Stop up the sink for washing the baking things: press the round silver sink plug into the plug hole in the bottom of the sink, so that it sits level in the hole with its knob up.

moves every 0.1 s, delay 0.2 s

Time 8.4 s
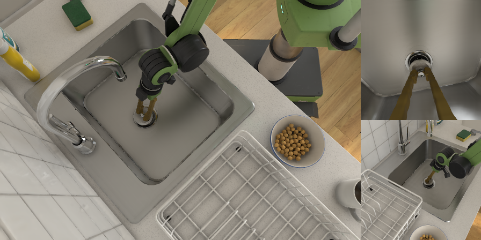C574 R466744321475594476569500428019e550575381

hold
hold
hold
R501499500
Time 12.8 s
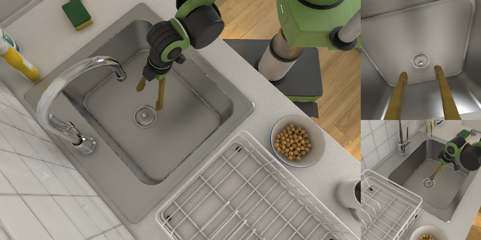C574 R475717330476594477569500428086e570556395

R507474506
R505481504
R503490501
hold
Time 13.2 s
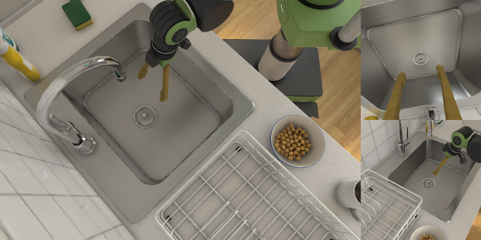C574 R478706333476594477569500428087e580550402

hold
R501499500
hold
hold
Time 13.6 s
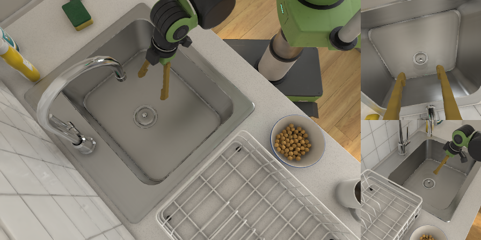C574 R478705333476594477569500428087e580550402

hold
hold
hold
hold
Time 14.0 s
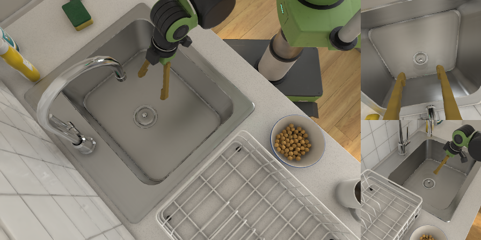C574 R478705333476594477569500428087e580550402

hold
hold
hold
hold
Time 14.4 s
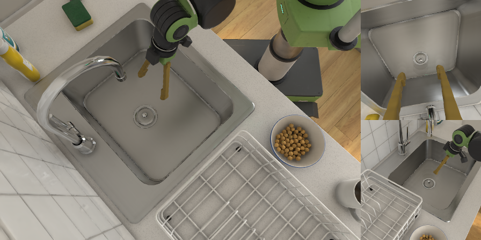C574 R478705333476594477569500428087e580550402

hold
hold
hold
hold
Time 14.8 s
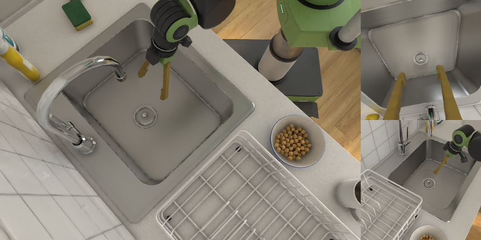C574 R478705333476594477569500428087e580550402

done
